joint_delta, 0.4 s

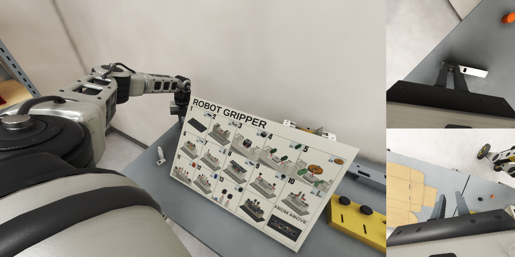R joints 111 85 -102 92 -88 99 -35, 380 -501 232, 0 0 -100, -67 74 0, 24. L joints 74 61 -95 56 -86 69 -136, 473 514 24, 0 0 -100, 75 -66 0, 15. Torso joints 478. Base. Head 46 41. Camera 99 60 509, 52 54 -66, 72 -70 0

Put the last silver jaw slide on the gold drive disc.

R500501500501500500500500 L517516503523493518508485 B500500500 E500500
